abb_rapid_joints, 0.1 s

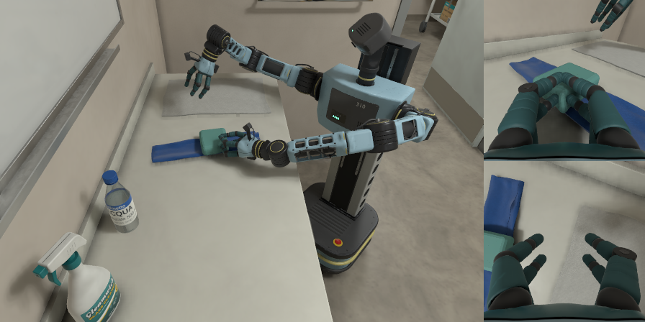R joints 111 79 -74 95 -102 102 -57, 485 -495 1029, 46 -20 -86, -39 -92 0, 59, tips 19 -38 131, 19 38 131, -19 38 131, -19 -38 131. L joints 108 -4 -122 60 -137 -27 -17, 567 -242 955, 16 -97 -19, -99 -16 0, 0, tips 19 2 131, 19 -8 133, -19 -15 128, -19 10 128. Torso joints 516. Camera 1187 421 1657, -55 -51 -66, -69 73 1
T_ROB_R: MoveAbsJ [111.1,79.3,-74.3,94.8,-102.2,101.6,-56.6], vmax, fine, tool0;
T_ROB_R: g_MoveTo 59.0;
T_ROB_R: Set_thumb [18.6,-37.6,130.9];
T_ROB_R: Set_index [18.6,37.6,131.1];
T_ROB_R: Set_middle [-18.6,37.6,130.9];
T_ROB_R: Set_ring [-18.6,-37.6,130.7];
T_ROB_L: MoveAbsJ [108.0,-3.6,-122.0,60.0,-136.9,-27.3,-16.6], vmax, fine, tool0;
T_ROB_L: g_MoveTo 0.0;
T_ROB_L: Set_thumb [18.6,1.7,131.2];
T_ROB_L: Set_index [18.6,-7.5,132.6];
T_ROB_L: Set_middle [-18.6,-14.8,128.3];
T_ROB_L: Set_ring [-18.6,10.1,127.7];
Set_torso [515.9];

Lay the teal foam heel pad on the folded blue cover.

T_ROB_R: g_MoveTo 59.2;
T_ROB_R: Set_index [18.6,38.0,131.1];
T_ROB_R: Set_middle [-18.6,38.0,130.9];
T_ROB_R: Set_ring [-18.6,-37.9,130.8];
T_ROB_L: MoveAbsJ [107.9,-3.7,-122.5,59.7,-137.1,-27.8,-16.3], vmax, fine, tool0;
T_ROB_L: Set_thumb [18.6,-21.7,115.4];
T_ROB_L: Set_index [18.6,29.5,106.6];
T_ROB_L: Set_middle [-18.6,8.2,116.5];
T_ROB_L: Set_ring [-18.6,-11.9,115.4];
